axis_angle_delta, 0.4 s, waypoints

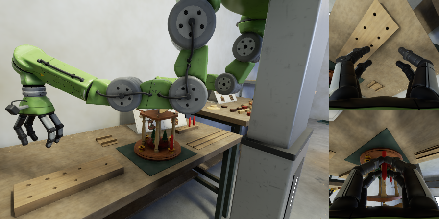R 512 -82 881, -47 33 -82, -58 -81 0, 0, tips 18 -6 146, 18 7 146, -18 13 147, -18 -13 147. L 431 504 920, 0 0 -100, 74 68 0, 63, tips 19 39 146, 18 -39 147, -18 -39 147, -18 38 146. Base. Camera -215 555 1160, 71 -67 -22, -68 -74 5

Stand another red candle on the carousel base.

right position: 0.8 9.3 0.5; rotation: 0.02 -0.02 1.00 20.7; thumb: 0.0 0.2 -0.1; index: 0.0 -0.3 -0.2; middle: 0.0 -0.5 -0.2; ring: 0.0 0.5 -0.2
left position: 0.0 0.0 0.1; rotation: -0.86 -0.45 -0.22 0.1; gripper: 6.2; thumb: 0.0 0.0 0.0; index: 0.0 0.0 0.0; middle: 0.0 0.0 0.0; ring: 0.0 0.0 0.0
base: 0.0 0.0 0.0
